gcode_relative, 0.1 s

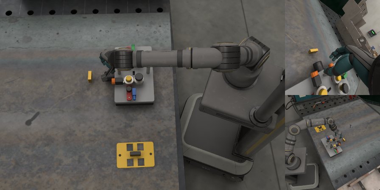R 547 225 137, 0 1 -100, 80 -59 0, 36, tips 13 15 105, 20 64 105, 5 64 105. Base. Camera 216 764 1215, 14 -40 -91, -93 -36 1

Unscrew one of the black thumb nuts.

G91 G1 X-10.7 Y-3.0 Z2.6 A-0.1 B-0.1 C-7.7 S36.3
